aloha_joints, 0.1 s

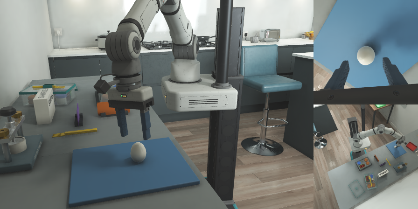R joints -67 50 70 7 59 9, 305 632 95, -8 6 -99, 81 -58 -10, 62. Torso joints 552. Base. Camera 291 1267 383, -7 -95 -32, -100 7 -2
[-1.167, 0.879, 1.214, 0.120, 1.028, 0.157, 0.57, 0.552, 0.000, 0.000, 0.000]

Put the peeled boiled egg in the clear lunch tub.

[-1.167, 0.885, 1.209, 0.120, 1.027, 0.157, 0.57, 0.552, 0.000, 0.000, 0.000]
